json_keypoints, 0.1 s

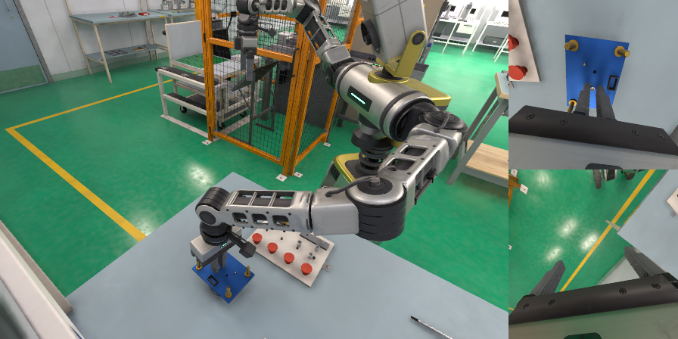R 377 -317 359, 0 0 -100, 0 100 0, 110. L 546 256 66, 0 0 -100, 85 52 0, 12. Base. Camera 565 616 647, -20 -76 -61, -98 21 6
{"right": {"points": [376.8, -317.3, 479.2, 376.8, -382.3, 359.2, 376.9, -252.3, 359.2]}, "left": {"points": [546.0, 255.8, 186.3, 560.0, 264.0, 66.3, 532.3, 247.1, 66.3]}, "base": [0.0, 0.0, 0.000]}

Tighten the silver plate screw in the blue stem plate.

{"right": {"points": [376.6, -317.6, 479.1, 376.6, -382.6, 359.1, 376.7, -252.6, 359.1]}, "left": {"points": [546.1, 255.6, 185.4, 560.1, 263.7, 65.4, 532.4, 246.8, 65.4]}}
